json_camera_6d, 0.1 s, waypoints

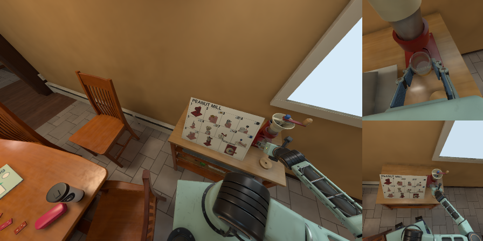R 540 159 779, 26 -2 97, 92 30 -24, 55. Base. Head 5 52. Camera 764, 0 -62 -79
{"arm": {"position": [0.540, 0.159, 0.779], "rotation": [0.289, -0.952, -0.098, 0.922, 0.305, -0.239], "gripper": 0.055}, "base": [0.000, 0.000, 0.000], "head": [0.088, 0.907]}

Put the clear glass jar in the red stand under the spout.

{"arm": {"position": [0.543, 0.154, 0.782], "rotation": [0.294, -0.950, -0.102, 0.919, 0.311, -0.244], "gripper": 0.048}, "base": [0.000, 0.000, 0.000], "head": [0.095, 0.908]}
